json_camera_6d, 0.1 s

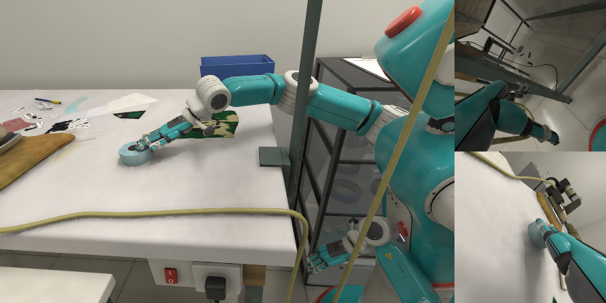R -126 8 521, -16 86 48, -96 -3 -27, 20, tips 37 69 49, 18 96 62, 3 101 67, -12 97 62, -26 81 56. L 238 278 578, 3 85 52, 100 2 -9, 63, tips 10 8 81, 14 -69 82, 3 -70 83, -8 -70 80, -19 -69 68. Camera 1058, -3 -85 -52
{"right": {"position": [-0.126, 0.008, 0.521], "rotation": [0.220, 0.502, -0.836, -0.962, -0.028, -0.270], "gripper": 0.020, "thumb": [0.037, 0.069, 0.049], "index": [0.018, 0.096, 0.062], "middle": [0.003, 0.101, 0.067], "ring": [-0.012, 0.097, 0.062], "little": [-0.026, 0.081, 0.056]}, "left": {"position": [0.238, 0.278, 0.578], "rotation": [0.085, -0.522, 0.849, 0.996, 0.017, -0.090], "gripper": 0.063, "thumb": [0.010, 0.008, 0.081], "index": [0.014, -0.069, 0.082], "middle": [0.003, -0.070, 0.083], "ring": [-0.008, -0.070, 0.080], "little": [-0.019, -0.069, 0.068]}}

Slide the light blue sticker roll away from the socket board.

{"right": {"position": [-0.101, 0.006, 0.517], "rotation": [0.270, 0.490, -0.829, -0.957, 0.046, -0.285], "gripper": 0.017, "thumb": [0.036, 0.069, 0.049], "index": [0.019, 0.092, 0.066], "middle": [0.003, 0.099, 0.069], "ring": [-0.011, 0.091, 0.069], "little": [-0.026, 0.081, 0.056]}, "left": {"position": [0.238, 0.278, 0.578], "rotation": [0.085, -0.522, 0.849, 0.996, 0.018, -0.089], "gripper": 0.063, "thumb": [0.010, 0.008, 0.081], "index": [0.014, -0.069, 0.082], "middle": [0.003, -0.070, 0.083], "ring": [-0.008, -0.070, 0.080], "little": [-0.019, -0.069, 0.068]}}
